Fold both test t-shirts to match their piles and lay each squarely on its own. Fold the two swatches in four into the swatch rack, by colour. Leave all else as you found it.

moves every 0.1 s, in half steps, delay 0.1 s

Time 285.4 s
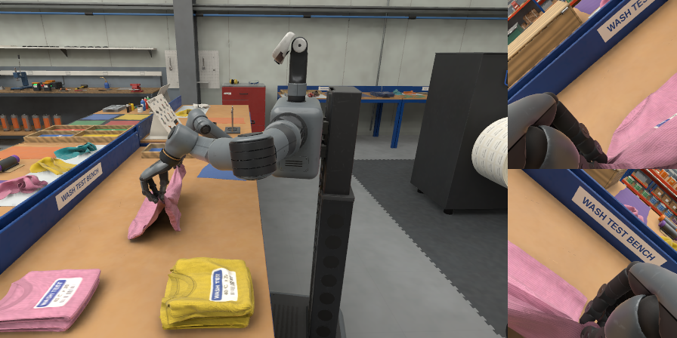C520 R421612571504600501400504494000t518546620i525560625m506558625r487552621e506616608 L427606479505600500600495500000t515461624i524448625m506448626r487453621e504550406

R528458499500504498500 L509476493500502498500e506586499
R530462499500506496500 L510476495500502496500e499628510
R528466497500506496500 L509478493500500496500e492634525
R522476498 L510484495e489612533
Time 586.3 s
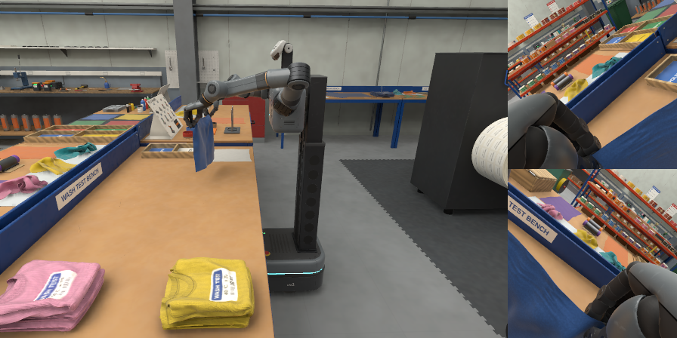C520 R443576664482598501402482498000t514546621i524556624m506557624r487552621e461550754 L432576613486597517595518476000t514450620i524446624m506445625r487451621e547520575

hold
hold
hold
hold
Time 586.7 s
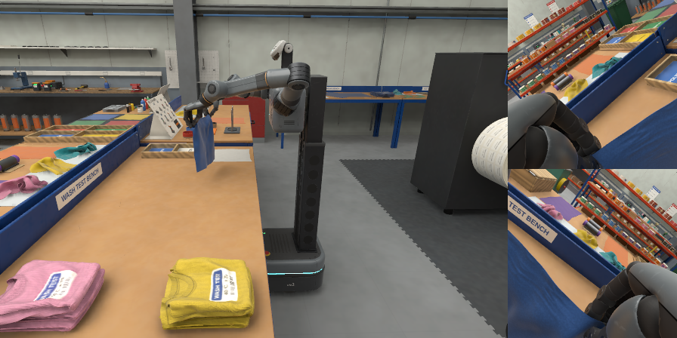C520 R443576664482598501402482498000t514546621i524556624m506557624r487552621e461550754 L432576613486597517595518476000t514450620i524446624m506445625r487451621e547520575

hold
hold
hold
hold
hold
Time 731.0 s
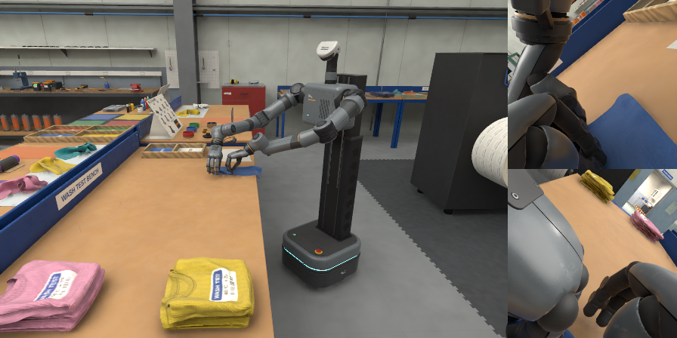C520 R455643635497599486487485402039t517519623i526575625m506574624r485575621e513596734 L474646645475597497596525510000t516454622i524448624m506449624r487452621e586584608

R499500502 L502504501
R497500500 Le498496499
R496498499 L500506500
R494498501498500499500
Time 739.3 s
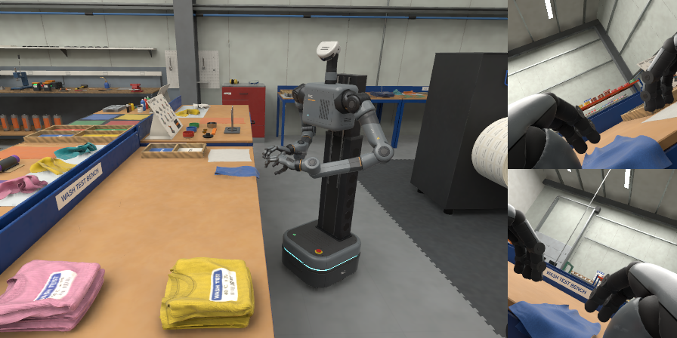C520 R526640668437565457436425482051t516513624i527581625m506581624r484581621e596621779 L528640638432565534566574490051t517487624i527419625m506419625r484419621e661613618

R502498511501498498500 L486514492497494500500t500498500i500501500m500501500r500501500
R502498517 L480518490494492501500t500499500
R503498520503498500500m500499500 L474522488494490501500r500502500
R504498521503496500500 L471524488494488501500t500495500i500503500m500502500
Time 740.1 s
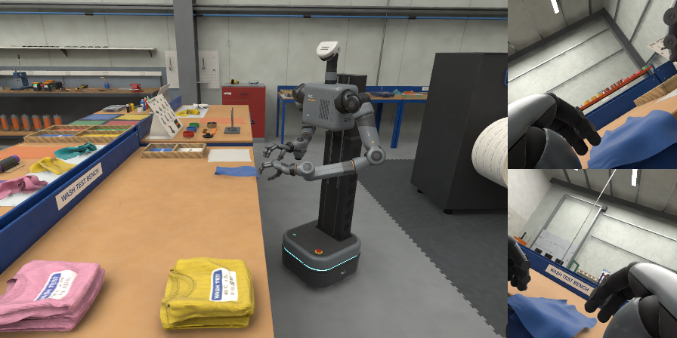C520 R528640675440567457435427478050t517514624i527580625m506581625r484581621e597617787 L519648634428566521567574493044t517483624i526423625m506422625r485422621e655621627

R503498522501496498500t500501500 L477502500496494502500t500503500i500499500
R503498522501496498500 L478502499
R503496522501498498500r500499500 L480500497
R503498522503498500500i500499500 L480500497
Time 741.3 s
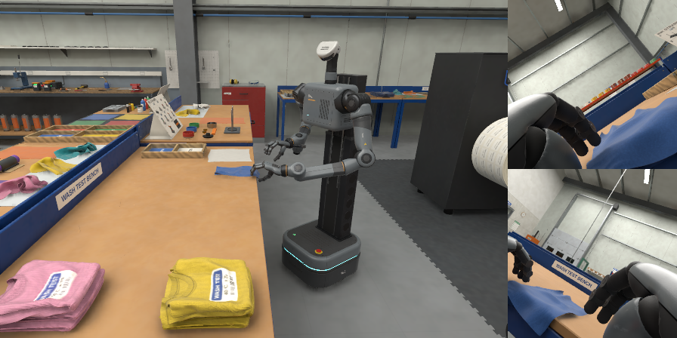C520 R530639687444570456435430471047t517515624i526578625m506579624r485579621e597607800 L508649633427566515566575495044t517484623i526423625m506423625r485423621e644624630

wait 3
R501500498
hold
hold
Lt500499500i500501500m500501500r500501500
L503498500r500504500
L504496501t500492499i500504499m500503499r501506500
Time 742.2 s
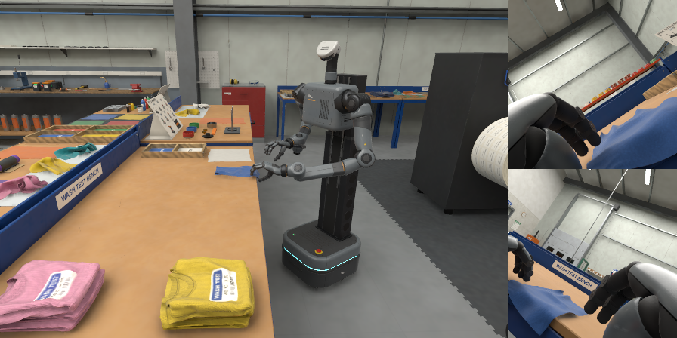C520 R530639687444570457435430471047t517515624i526578625m506579624r485579621e597607800 L508649633427566516566575495043t517483623i526424625m506423625r485424621e644624630

L507496500t500498500i500502500m500503500r500502500
L507496500t500494500i499507500m500507500r500505500
L506496499t500491500i499510500m500511500r500505500
L504496498t500494499i500503499m500501499r500504500
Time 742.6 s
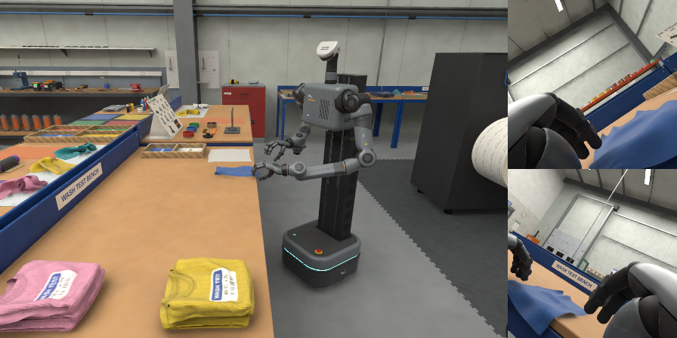C520 R530639687444570457435430471047t517515624i526578625m506579624r485579621e597607800 L509648633427566515566575495032t517478623i526429625m506429625r485429621e645624630

L506496499t500501500i500501500m500501500r500502500
L506496499t500498500i500503500m500504500r500505500
L504496501t500499501i500503501m500504501r500505500
L504496501t500497500i500504500m500505500r501506500
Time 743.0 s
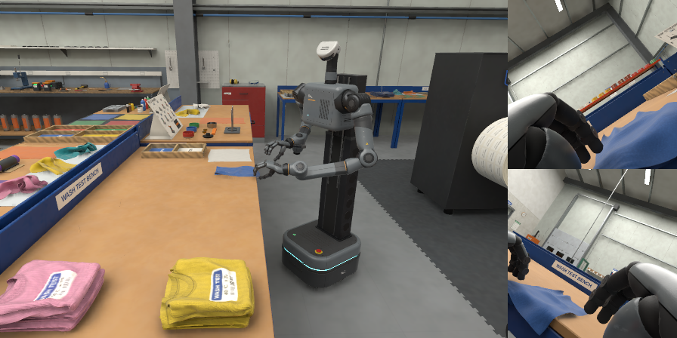C520 R530639687444570457435430471047t517515624i526578625m506579624r485579621e597607800 L510647632427566515566575495023t517473623i525434624m506434625r486435621e647623629

Lt500496500i500504500m500505500r501506500
Lt500496500i500505500m500506500r501506500
Li500505500m500505500r501506500
Lt500496500i500505500m500505500r501506500
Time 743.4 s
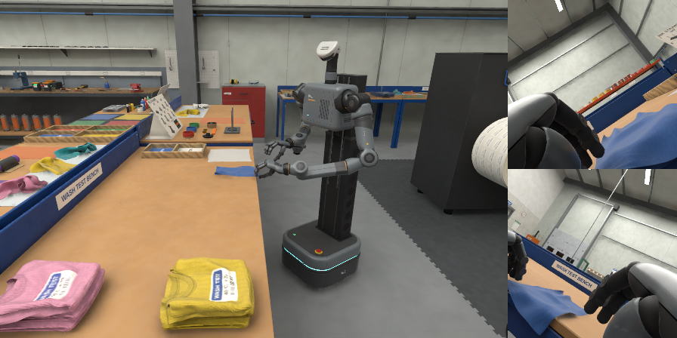C520 R530639687444570457435430471047t517515624i526578625m506579624r485579621e597607800 L511647632427566515566575495013t517469623i525439625m506440625r486442621e647623629

Lt500496500i500505500m500506500r501506500
Lt500496500i500505500m500506500r501506499
Lt500496500i499505500m500506500r501506499
Lt500496500i499506500m500506500
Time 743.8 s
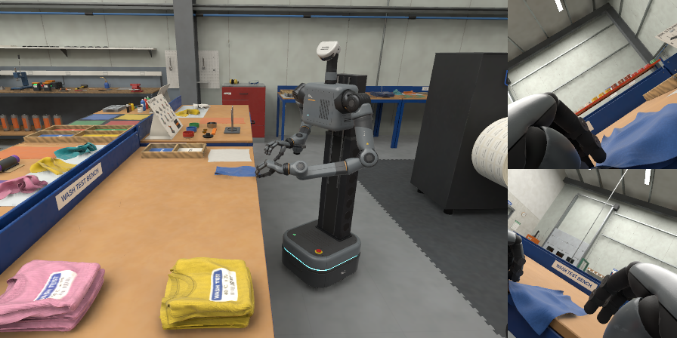C520 R530639687444570457435430471047t517515624i526578625m506579624r485579621e597607800 L511647632427566515566575495001t517464623i524446625m506448625r487451621e647623629

Lt500496500i499506499r500502500
Lt500495500i500506498m500503499
Lt500494500i500504499
Lt500493498m500504498
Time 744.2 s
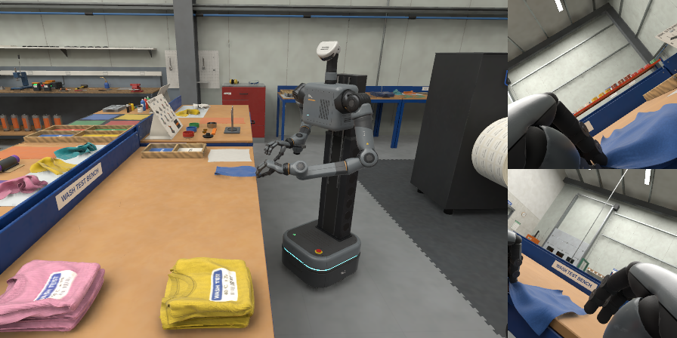C520 R530639687444570457435430471047t517515624i526578625m506579624r485579621e597607800 L511647633427566516566575495000t517463624i524449625m506451626r487452621e647623629

Lt502480492i499512495m500507496
Lt504469485i498519491m500511494
Lt505465482i498521490m500512493
hold
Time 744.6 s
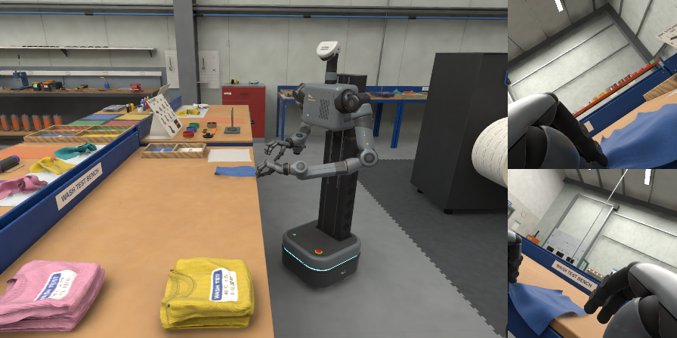C520 R530639687444570457435430471047t517515624i526578625m506579624r485579621e597607800 L511647633427566516566575495000t516459623i524451624m506452625r487452621e647623629

Lt505468484m500511494
hold
L500498503498498499500
L499490504498496496500
L497480510496494495500
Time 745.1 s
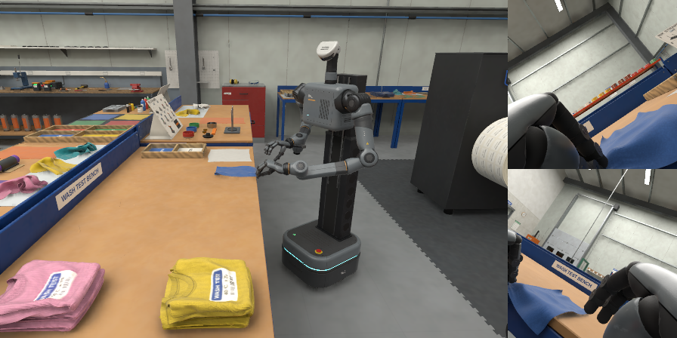C520 R530639687444570457435430471047t517515624i526578625m506579624r485579621e597607800 L511647633427566515566575495000t515459623i524451624m506452625r487452621e647623629

L496472515494490495500
L498470519492488494500
L499470522492488494500
L499472522492490494500e498500496
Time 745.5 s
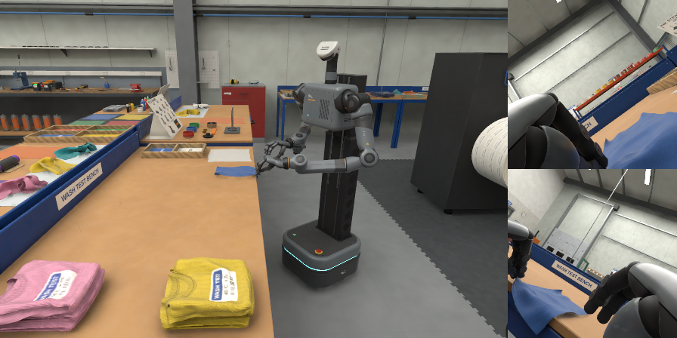C520 R530639687444570457435430471047t517515624i526578625m506579624r485579621e597607800 L510642635429570507570572496000t515459623i524451624m506452625r487452621e648623630

L498474523494492495500
L498476523494492495500
L497478528494492495500
L496478529492492497500
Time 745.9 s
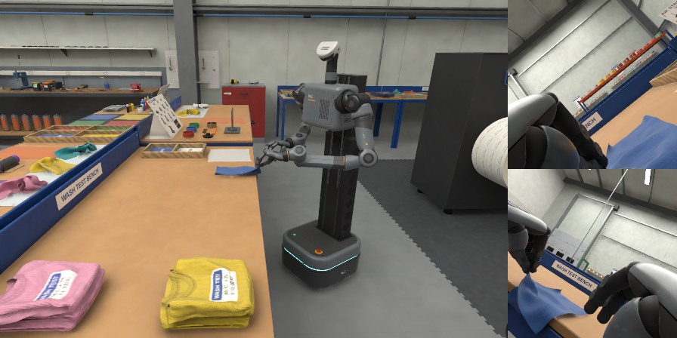C520 R530639687444570457435430471047t517515624i526578625m506579624r485579621e597607800 L510636640432573499573568498000t515458623i524451624m506452625r487452621e647624630

L497478530492492497500
L497480530494492495500
L498480533495494496500
L499484532495494496500
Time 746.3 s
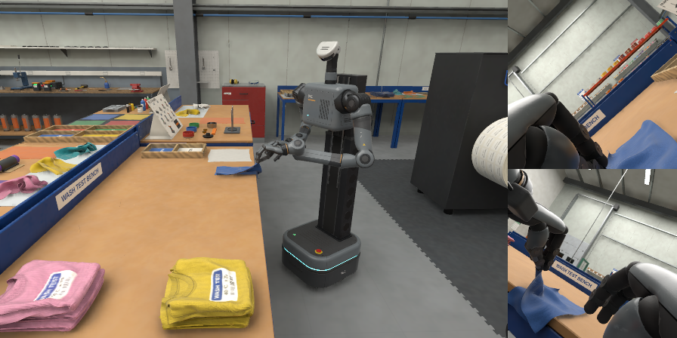C520 R530639687444570457435430471047t517515624i526578625m506579624r485579621e597607800 L509632646434575491575566499000t515458623i524451624m506452625r487452621e644625632

L499490524495494496500
L498494516
hold
hold
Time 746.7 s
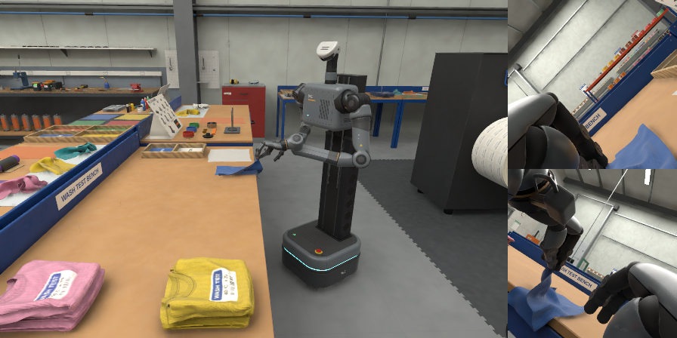C520 R530639688444570457435430471047t517515624i526578625m506579624r485579621e597607800 L509629652436576486577564499000t515458623i524451625m506452625r487452621e642626636

hold
R500488503501498498500r500499500 L500498497500506497500
R499478504502496497500t500501500 L500498497500512493500
R493468502504494495500m500499500 L499500494502520487500
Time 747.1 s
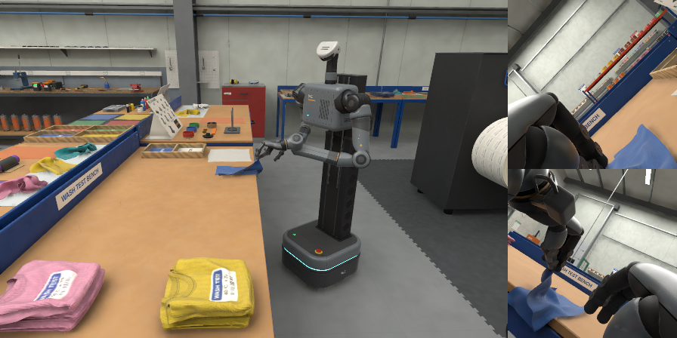C520 R530638688444571457435430470047t517515624i526578625m506579624r485579621e598607800 L509629651437576487577564498000t515458623i524451625m506452625r487452621e641626634

R486460502505492494500m500500501r500499500 L499500492505526484500
R479456504506490492500i500499500m500499500 L500498490506528482500
R474460505506490492500i500500501 L499498492504530481500
R469466504505490494500i500499500 L498498493504530481500
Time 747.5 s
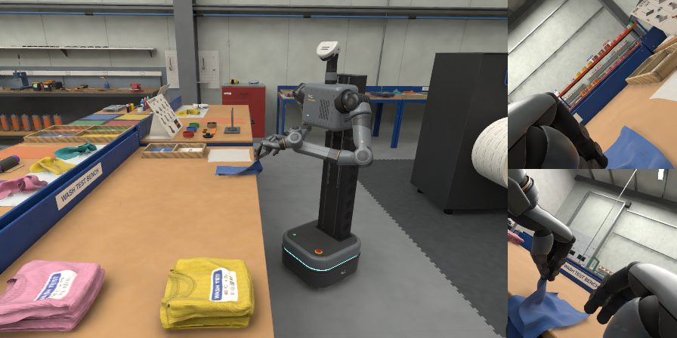C520 R527629688452576456433436462046t517516624i526578625m506578625r485578621e601605801 L509629650446584502583554484000t515458623i524451624m506451625r487452621e636613610

R465472504506490495500r500499500 L498498493504528481500
R462480501508490493500t500504500i500497500m500499500 L498498493503528482500
R458488499508488493500t500501500i500499500m500498500r500499500 L498498493502528484500
R447492490513486492500t500503500i500498500m500499500 L498500493500526483500e456396445
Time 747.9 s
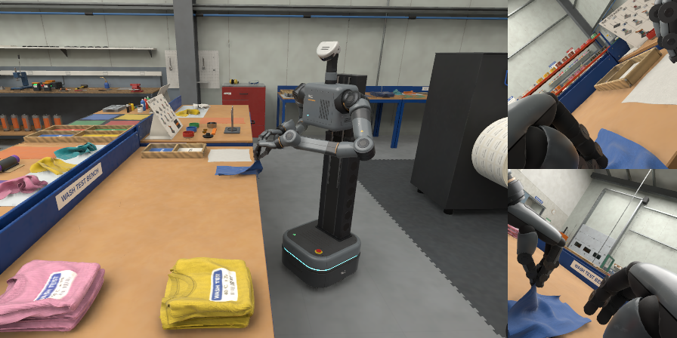C520 R520624689458579456434440455044t517517624i526577625m506578624r485577621e591606803 L509629649457589513584545469000t514457623i524451624m506451626r487452621e630599598

R436494482516482492500t501500500i500499500m500499500r500499500 L498500493498524483500
R423494470517480490500t501500500r500499500 L495500494496524485500
R414496461517480490500t500499500r500498500e335464483 L496500495498524486500
R406496455517480490500t499500500m500499500e342450471 L498500493498524486500
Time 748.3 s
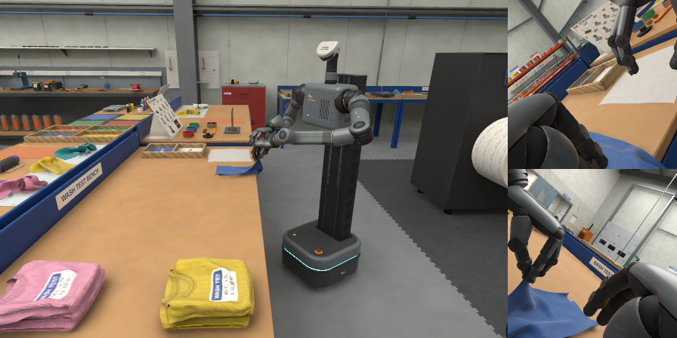C520 R507623685469586460437449441041t517518624i526575625m506576624r485576621e561604805 L509629648471594518581534453000t514457623i524451624m506450626r487452621e620578588

R404498451517480490500t499501500i500499500m500498500e358442459 L499502492496524485500
R408496446516480492500t500504500i500497500m500499500e376440449 L498502493495524484500
R413496442516480492500t500502500i500499500m500499500r500499500 L500502497496524485500e460466510
R425498443514480491500 L500502500498524486500
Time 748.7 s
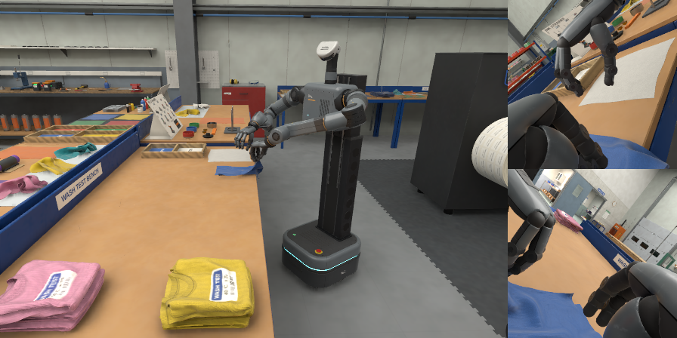C520 R487623674480593468445462425038t517519624i526574625m506575624r485575621e530592796 L508630646484597519575525438000t514457622i524451624m506450626r487452621e609559587

R438500443514480491500 L498500499497524488500
R451502446515480494500 L501500498496522489500
R457506448516480495500m500499500 L501500498498522493500
R458512446515482496500i500499500 L498502499499522494500
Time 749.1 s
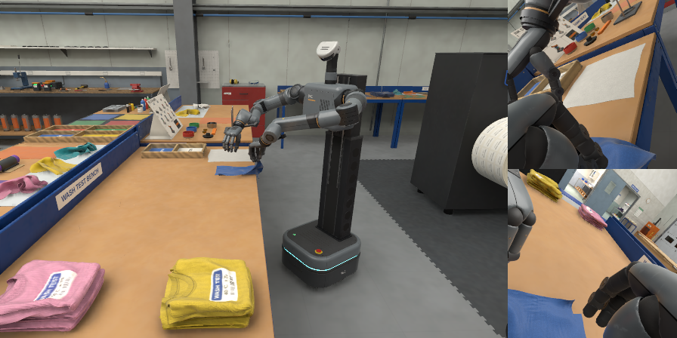C520 R473623662489597477456475414037t517520624i526574625m506574624r485574621e513582782 L508630646496598518564517425000t514457622i524452624m506449626r487452621e604560590

R460516443515482496500m500501500r500499500 L497502498498520493500
R464520441515480496500m500499500 L497502498496520495500
R469522442515480496500 L497502498496520495500
R474526441515482496500m500499500 L498502499496520495500
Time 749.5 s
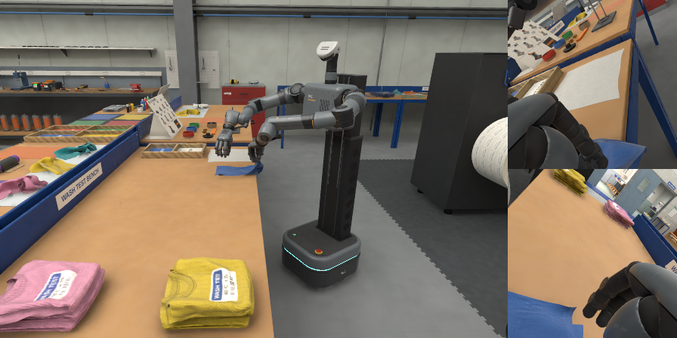C520 R464626651495599488468487406037t517520624i526573625m506574624r485573621e504579764 L508630645503599517552513416000t513456622i524452624m506449626r487452621e599564592

R477524440514482498500 L497500500498518496500
R486520452511486498500 L497500498498516496500
R494514465507490500500 L498500499498512496500
R498506483503494500500
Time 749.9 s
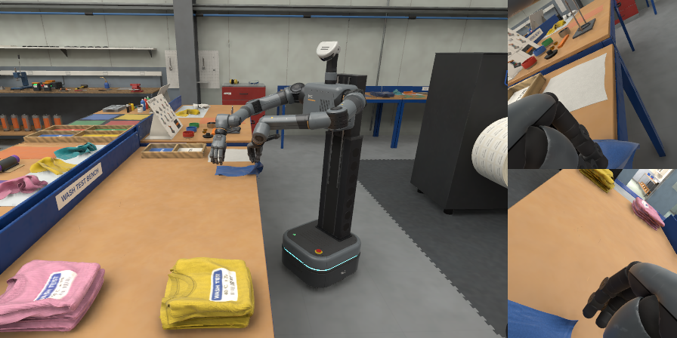C520 R459631639499600498481498402036t517520624i526573625m506573624r485573621e502578744 L507631645508599515541510409000t513456622i524452624m506449626r487452621e594565595

R501500496 L502500501
hold
hold
R499504494500508500500
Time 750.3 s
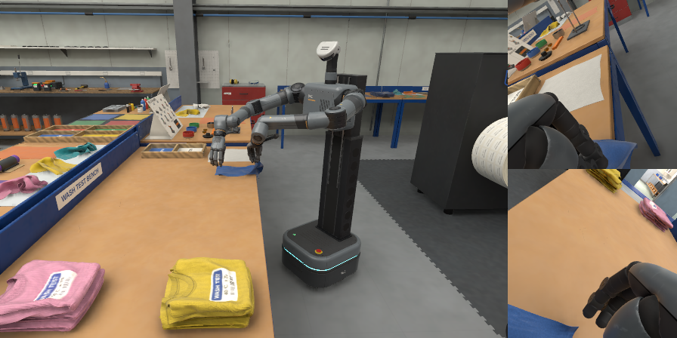C520 R459632637499600499483499401036t517520624i526573625m506573624r485573621e502578740 L508631645509599514539509408000t513456622i524452624m506449627r487452621e593565596

R500510487500514500500t500501500i500499500r500499500
R503514480499522502500m500499500
R504516478499528502500m500501500
R504518478499530502500m500499500
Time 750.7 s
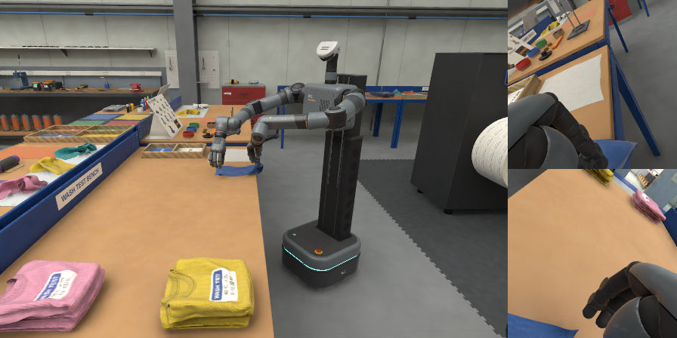C520 R459634634499600499474499404035t517521624i526572625m506573624r485573621e503579738 L507631645509599514539509408000t513456622i524452624m506449627r487452621e593565596

R504520481499528502500m500501500
R502518487499528502500t500501500m500499500
R500518493499526502500
R501520498499516502500
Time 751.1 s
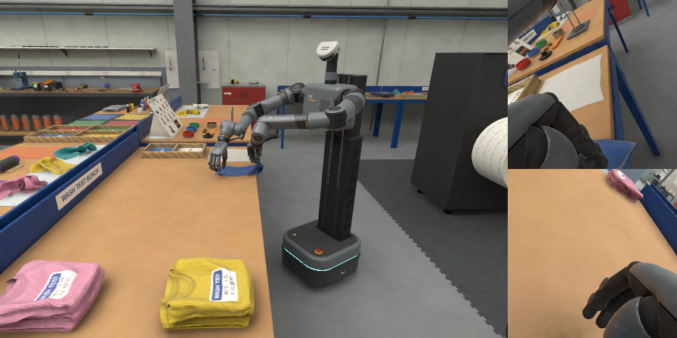C520 R460638630498600499453498412035t517521624i526572625m506573624r485572621e505583736 L507631645509599514539509408000t513456622i524452624m506449627r487452621e593565596

R502520501
R500518500
R500518500
R500516500
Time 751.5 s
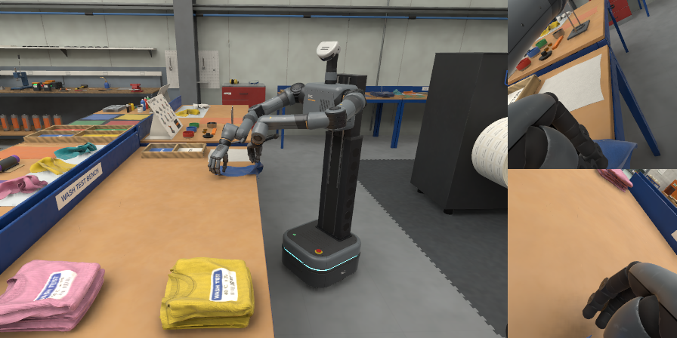C520 R460642630498600498447497415034t517522624i526572625m506572624r485572621e506585735 L508631645509599514539509408000t513456622i524452624m506449627r487452621e593565596

R500512500
hold
hold
hold
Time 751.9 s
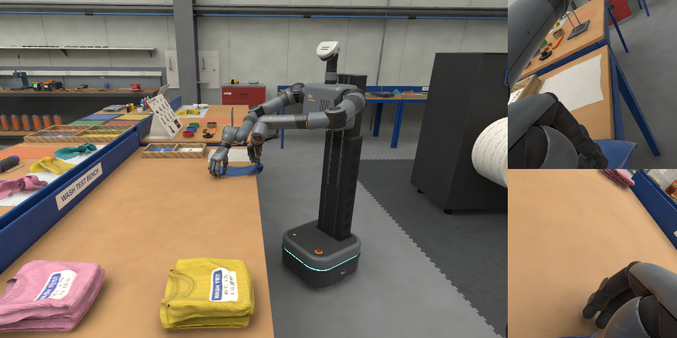C520 R460645630498600498447498415034t517522624i526572625m506572624r485572621e507586734 L507631645509599514539509408000t513456622i524452624m506449627r487452621e593565596

R502500501t500501500i500499500r500497500
R502500504t500507499i500496499m500499500r501494500
R504498505t500502500i500497500r500498500
R504498505t500504500i500495500m500496500r500494500
R504500505t500503500m500496500
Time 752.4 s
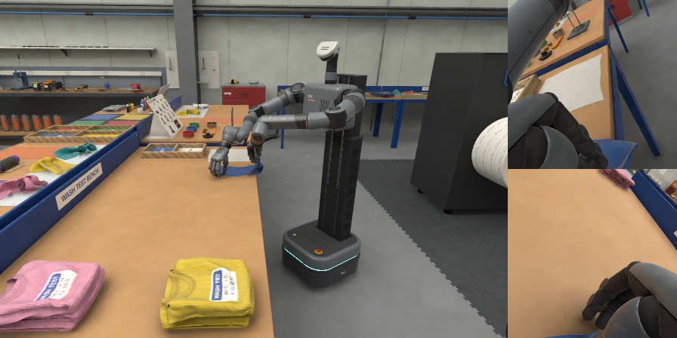C520 R460645630498600498447497415028t517526623i526569624m506571624r486568621e507587735 L507631645509599514539509408000t513456622i524452624m506449627r487452621e593565596

R504500505t500504500i500495500m500494500r501494500
R504500505t500504500i500495500r500496500
R502500507t500504500i500495500m500496500r500495500
Rt500504500i500495500m500496500
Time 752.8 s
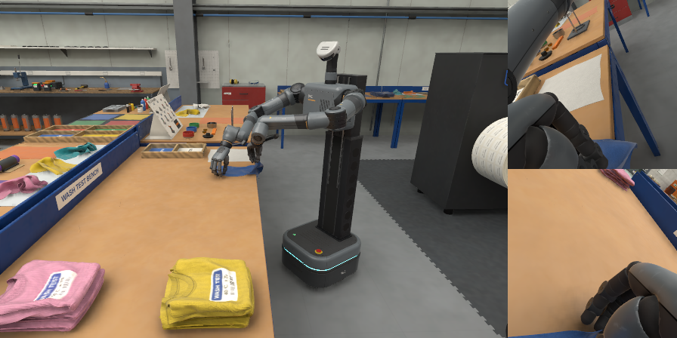C520 R461645631498600498447497415019t517529623i525564625m506565624r486562621e507587737 L508631645509599514539509408000t513456622i524452624m506449627r487452621e593565596

R504500505t500504500i500495500m500496500r500495500
Rt500504500i500495500m500496500r501494500
R504500505t500504500i499495500m500496500r501494500
Rt500504500i499495500m500495500r501494500
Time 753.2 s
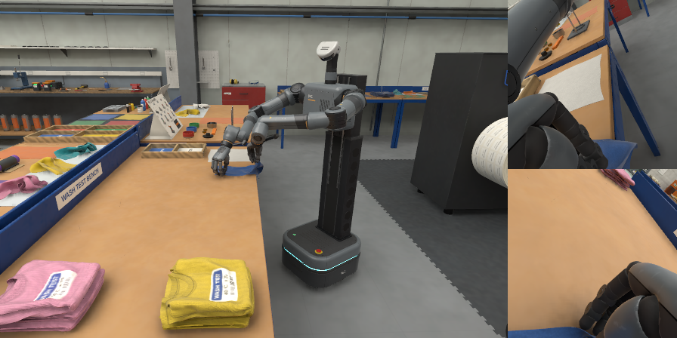C520 R462645632498600498447497415008t517534624i524558625m506561624r487556621e507587738 L508631645509599514539509408000t513456622i524452624m506449627r487452621e593565596

Rt500504500i499494500m500495500r501494499
R500500500t500504500i499494499m500495500
Rt500505500i499494499m500495500
Rt500506500m500495500
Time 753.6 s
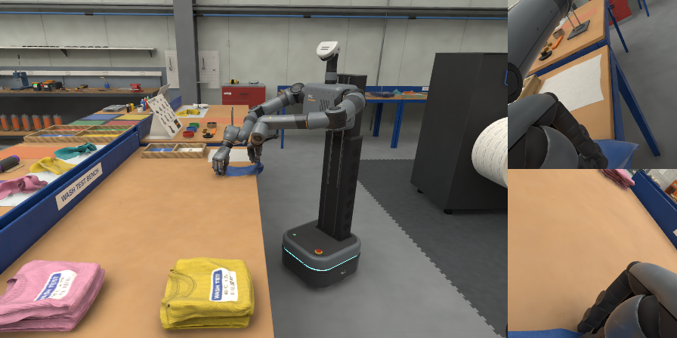C520 R462645633498600498447497415000t517538624i524552625m506555624r487549621e506587739 L508631645509599514539509408000t513456622i524452624m506449627r487452621e593565596

Rt500507500m500495500r500499500
Rt501507498i500496499m500499500
Rt503522492i499488495m500495497
Rt505534485i498481492m500491495
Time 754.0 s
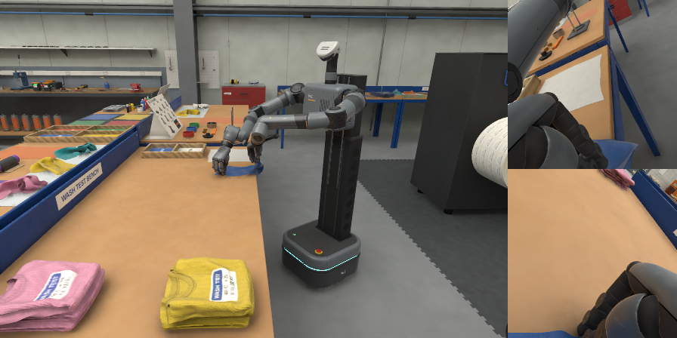C520 R462645633498600498447497415000t516538625i524551625m506551625r487548621e506587739 L508631645509599514539509408000t513456622i524452624m506449627r487452621e593565596

Rt506538481i498478489m500489494
hold
hold
hold
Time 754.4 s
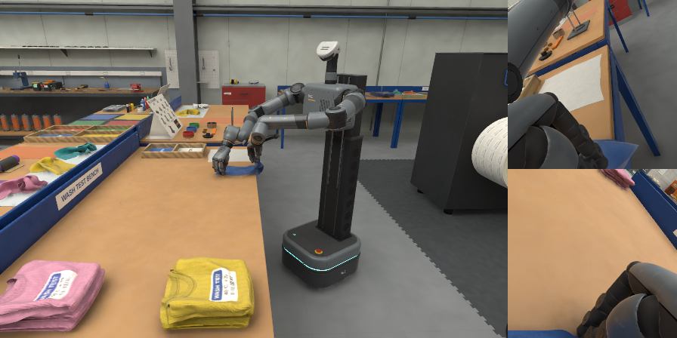C520 R462645633498600498447497415000t515543624i524549625m506549624r487547621e507587739 L508631645509599514539509408000t513456622i524452624m506449627r487452621e593565596

R499492502500498500500e495488504 L501500498500502500500
R498482506500494500500 L504500498
R496474509500490500500 L507498500500502500500
R493472512500486500500 L509498502500504500500
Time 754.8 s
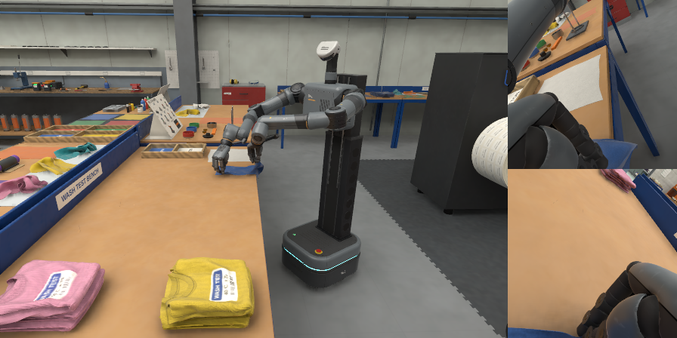C520 R462643634498600498450497413000t515543624i524549625m506549624r487547621e506585740 L508631644510599514538509408000t513456622i524452624m506449627r487452621e593565596

R491468516497486500500 L509496502500504500500
R494468518497486500500 L508496503500504500500
R494472521500486500500 L508496503500504500500
R494472521500486500500 L508496503500504500500e498490499
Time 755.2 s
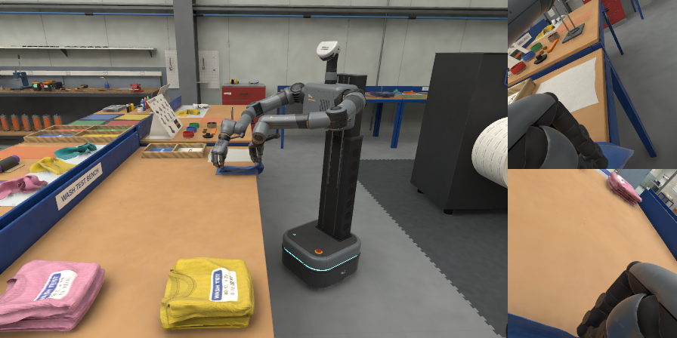C520 R460636637497600497459496409000t515543624i524549625m506549624r487547621e504582744 L510630645510599513535509407000t513456622i524452624m506449627r487452621e594565595

R496476519500488500500 L506494505e498492499
R496478522500490500500 L505494506500502500500e501496498
R496478525500490500500 L504490511500504500500e500498500
R495476526500492500500 L502484517e497492500
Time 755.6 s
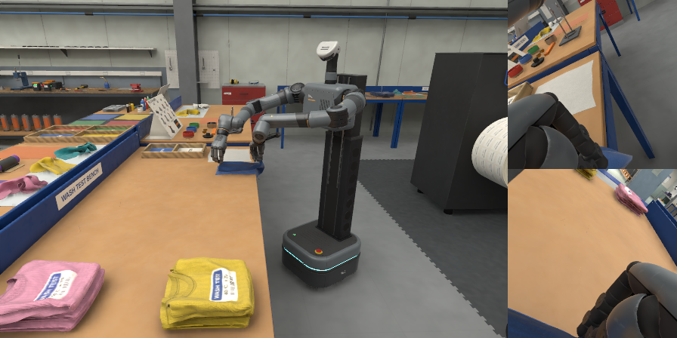C520 R459631642497600497467496406000t515543624i524549625m506549624r487547621e502578748 L511629646510599513534509406000t513456622i524452624m506449627r487452621e594564595

R494476528500492500500 L502478524
R497480530501492498500 L503476530500502500500
R497480530501492498500 L502474531
R496480529500492500500m500490495 L502474534500502500500
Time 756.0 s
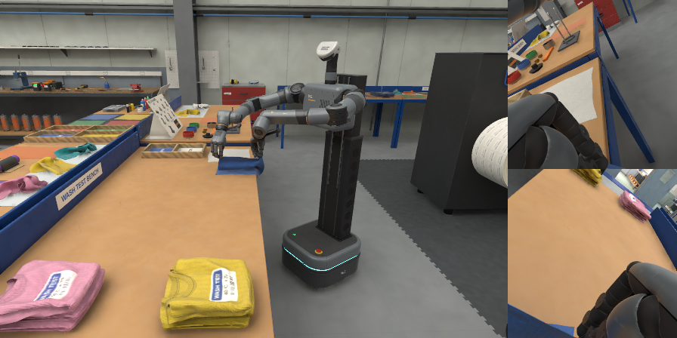C520 R458626648498600497473496404000t515544624i524549624m506550624r487547621e502575754 L511624652510599513532509406000t513456622i524452624m506449627r487452621e594562595

R494484531500494500500 L504476535
R496490532500494500500 L504482535500502500500
R498494533500494500500 L503490532
R498500533498494499500 L502494531498502499500
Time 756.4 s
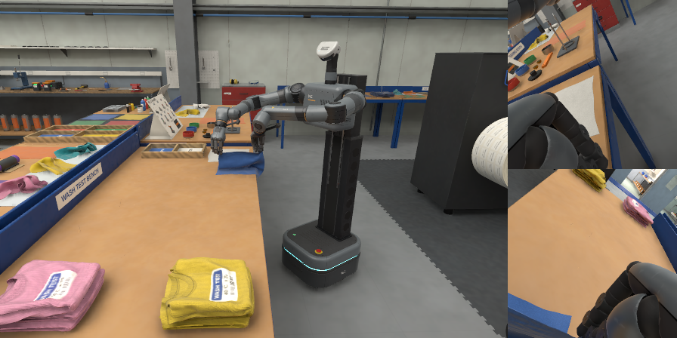C520 R457623655498600496478496403000t515544624i524549624m506550624r487547621e502573759 L512620659510599512531509405000t513456622i524452624m506449627r487452621e592560596

R498500533 L502498531497502498500e486488509
R496498535497496500500 L500502533496500499500
R499500534 L501504536496500499500
R499502534 L502504534494500498500
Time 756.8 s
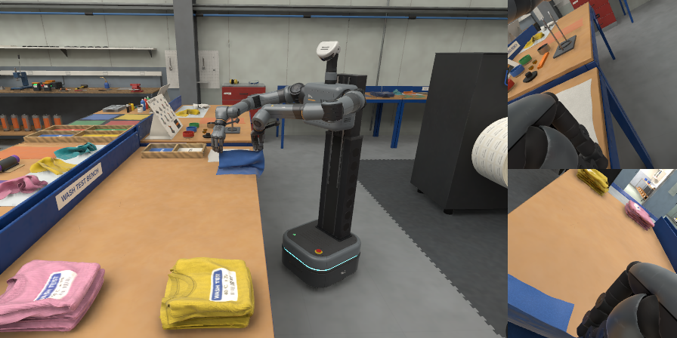C520 R457623662498600494481494402000t514544624i524549624m506550624r487547621e503572766 L512620666512599510531506405000t513456622i524452624m506449627r487452621e589558598

R498504536498498499500 L499506534494500498500
R499504534497496500500 L499508534496500499500
R498504529 L501508528496500499500
R497502520 L502508521
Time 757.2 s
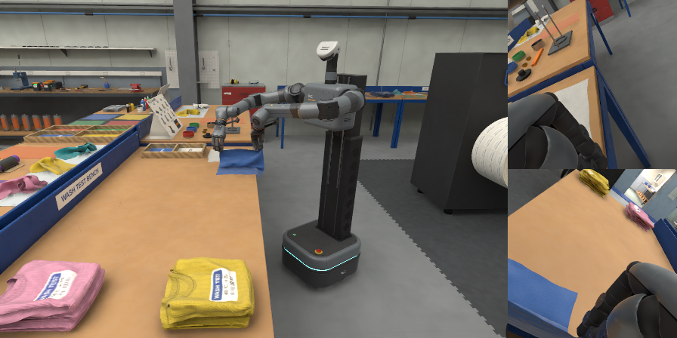C520 R456624670498600493483493402000t514544624i524549624m506550624r487547621e505571773 L512621673513599506531502405000t513456622i524452624m506449627r487452621e585557601

R500502510e503492510
Re499492502 L502502501
hold
hold
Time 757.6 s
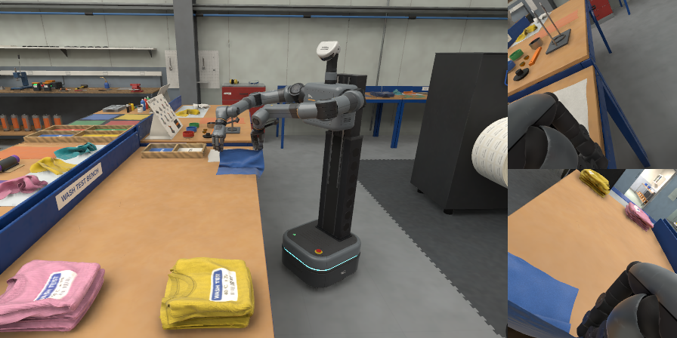C520 R456624671498600493483493402000t514544624i524549624m506550624r487547621e505570775 L512622675513599505531501405000t513456622i524452624m506449627r487452621e584557602

hold
hold
hold
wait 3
R499506502 L500508503
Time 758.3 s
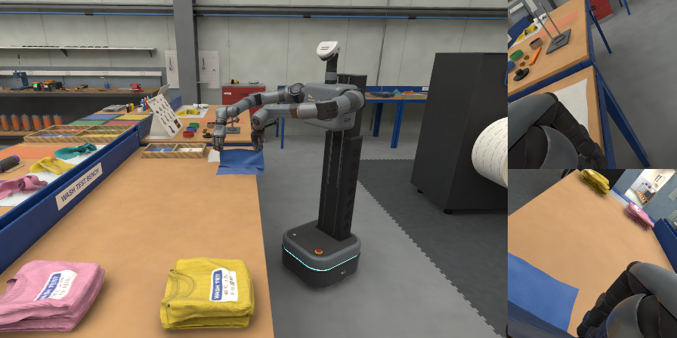C520 R456624671498600493483493402000t514544624i524549624m506550624r487547621e505570775 L512622675513599505531501405000t513456622i524452624m506449627r487452621e584557602

R499512502 L499516504
R501516498 L500522503503500500500
R502516494503498500500 L501522496506500502500
R500514483508498499500 L502518481510500503500e517516488
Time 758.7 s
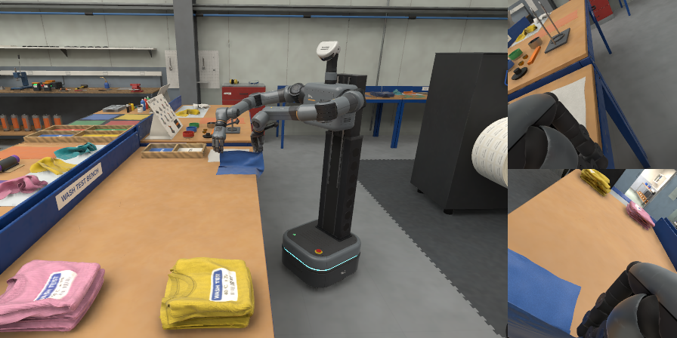C520 R456627671498600493483493402000t514544624i524549624m506550624r487547621e505571774 L512626676513599506531502405000t513456622i524452624m506449627r487452621e583559602

R500510470510500500500 L502514467514500505500
R499510464510500500500 L502510457516500505500
R502510464508500499500 L504510455516500505500
R502510464508500499500 L504512461515502504500
